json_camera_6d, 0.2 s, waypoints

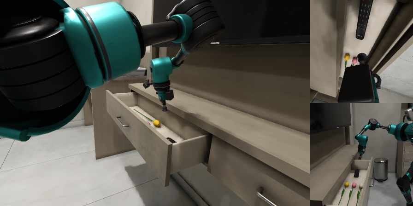R 44 31 690, 14 91 38, -49 40 -78, 40. Camera 398, 5 -96 -29
{"arm": {"position": [0.044, 0.031, 0.690], "rotation": [0.861, 0.075, -0.504, -0.489, 0.398, -0.776], "gripper": 0.040}}

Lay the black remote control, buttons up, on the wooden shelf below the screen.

{"arm": {"position": [0.054, 0.095, 0.722], "rotation": [0.837, 0.090, -0.540, -0.526, 0.407, -0.747], "gripper": 0.040}}
